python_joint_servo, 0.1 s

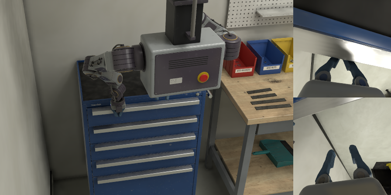R joints 93 1 44 90 35 -18 3, 304 -28 207, -25 16 -95, -6 -99 -15, 36. L joints 61 27 67 70 38 21 -53, 385 187 82, 20 -1 -98, -7 -100 0, 0. Torso joints 740. Base. Camera -1368 526 1363, 80 -23 -55, -27 -96 1
right.servo_j([1.630, 0.024, 0.770, 1.562, 0.605, -0.320, 0.048])
right.gripper.move(0.036)
left.servo_j([1.057, 0.465, 1.174, 1.227, 0.666, 0.360, -0.919])
left.gripper.move(0.000)
torso.move(0.740)
base.move(0.000, 0.000, 0.000)

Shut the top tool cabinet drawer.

right.servo_j([1.630, 0.023, 0.770, 1.561, 0.604, -0.321, 0.047])
left.servo_j([1.064, 0.453, 1.175, 1.204, 0.668, 0.346, -0.922])
